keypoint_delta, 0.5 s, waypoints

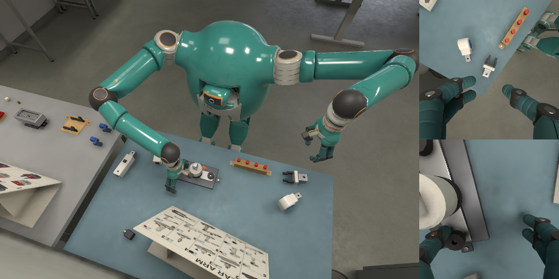R -147 930 370, 1 100 -1, -45 0 -89, 107, tips 0 -66 144, 12 58 147, -12 58 147. L 335 666 367, -1 100 1, -23 -1 97, 38, tips 0 28 145, 12 -27 147, -12 -27 146. Base. Camera 967, -1 85 52, 100 1 0

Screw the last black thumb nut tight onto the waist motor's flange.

R474500487494499492503499509t500510502i500500500m500500501 L500500500502500496499500504t500500500i500499500m500499500 B500500500
